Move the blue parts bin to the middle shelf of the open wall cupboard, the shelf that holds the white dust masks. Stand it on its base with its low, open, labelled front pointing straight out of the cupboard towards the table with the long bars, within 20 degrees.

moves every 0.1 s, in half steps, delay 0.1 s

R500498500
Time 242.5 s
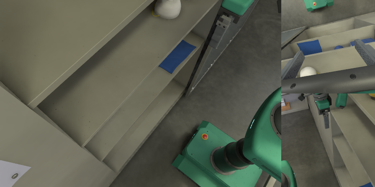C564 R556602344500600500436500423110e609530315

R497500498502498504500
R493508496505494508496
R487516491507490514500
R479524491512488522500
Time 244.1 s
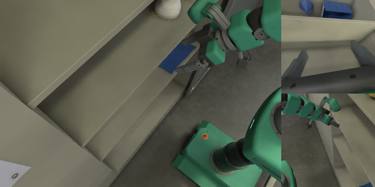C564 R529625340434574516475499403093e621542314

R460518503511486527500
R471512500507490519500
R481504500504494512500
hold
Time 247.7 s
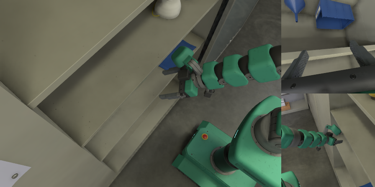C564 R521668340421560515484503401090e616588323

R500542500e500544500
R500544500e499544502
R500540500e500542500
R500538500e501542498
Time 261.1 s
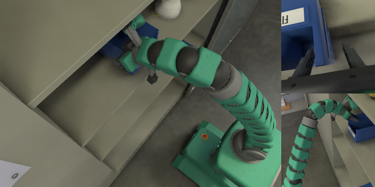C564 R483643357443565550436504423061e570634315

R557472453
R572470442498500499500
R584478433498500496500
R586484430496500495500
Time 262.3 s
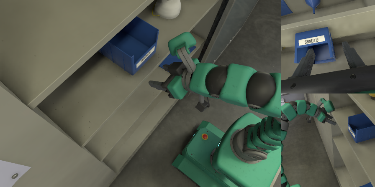C564 R515637331444568548437503422061e604621293

hold
hold
hold
hold
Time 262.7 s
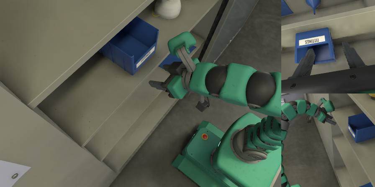C564 R515636331445568548437504422061e603620293

hold
R500498500
hold
hold
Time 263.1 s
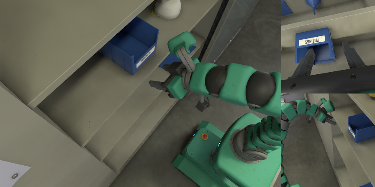C564 R515637331445568548437504422061e603620293

hold
hold
hold
hold
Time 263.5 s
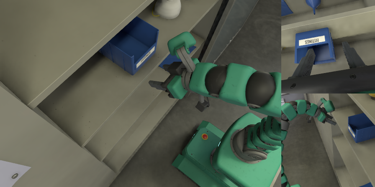C564 R515637331445568548437504422061e603621293

done
